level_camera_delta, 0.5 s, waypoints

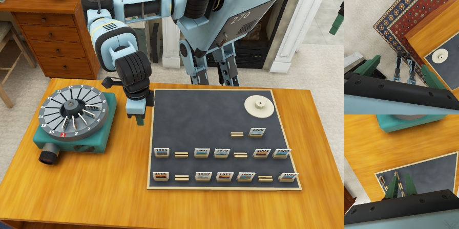R -95 642 473, 0 100 1, 5 -1 100, 20. L 605 534 802, 0 100 0, -83 0 -56, 110. Base. Camera 818, 0 80 60, 100 0 0

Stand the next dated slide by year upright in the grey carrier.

R597515454500503500500 L500500500 B500500500
